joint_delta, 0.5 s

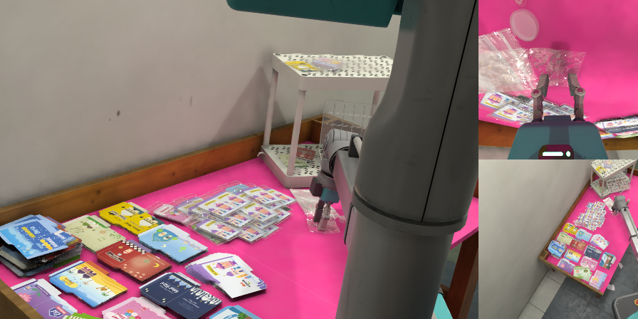R joints 2 233 233 6 -91 80, 994 -15 432, -1 11 -99, -99 -14 0, 30. Torso joints 126. Camera -354 284 1154, 92 -6 -39, -3 -99 10

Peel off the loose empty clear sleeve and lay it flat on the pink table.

R505499499520491497490
